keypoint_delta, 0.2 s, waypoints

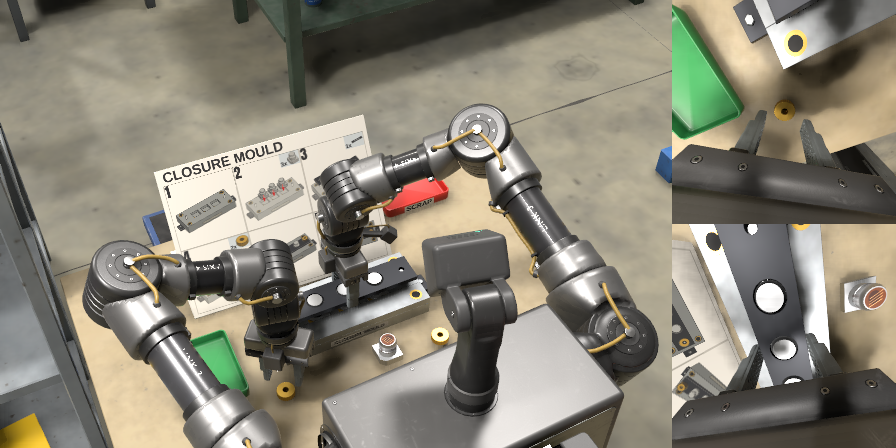R -21 1362 1136, -1 100 0, 41 0 -91, 58. L -132 1377 952, 0 100 0, 97 0 -24, 46. Base. Camera 2299, -2 72 69, 100 3 0

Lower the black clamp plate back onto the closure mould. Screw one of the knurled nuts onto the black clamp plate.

R500503499505500491497500509 L500500499 B500500500
